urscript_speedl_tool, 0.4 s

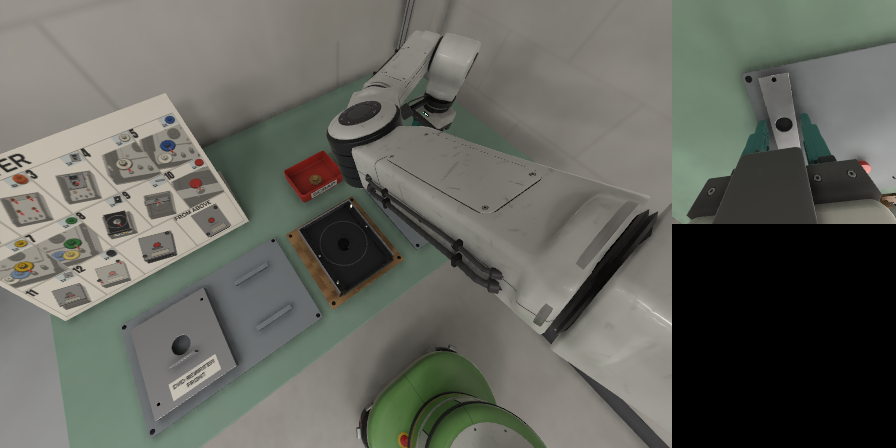R 240 518 509, 0 100 0, 56 0 -83, 46. Base. Head -34 64. Camera 542, 0 90 44, 100 0 0

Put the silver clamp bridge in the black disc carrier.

speedl(in_tool([-0.001, 0.000, 0.011, 0.00, 0.00, 0.00]), a=5)
rq_move(131)
set_base([0.000, 0.000, 0.000])
set_head([0.00, 0.00])
